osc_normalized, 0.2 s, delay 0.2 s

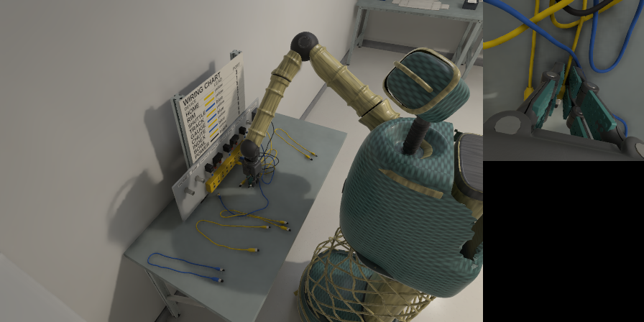R 612 -49 19, -3 -8 -100, -97 25 1, 10. Base. Camera 192 824 1109, 35 -63 -70, -89 -44 -5

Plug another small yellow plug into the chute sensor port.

[-0.002, 0.001, 0.092, 0.000, 0.000, 0.000, 0.99, 0.000, 0.000, 0.000]
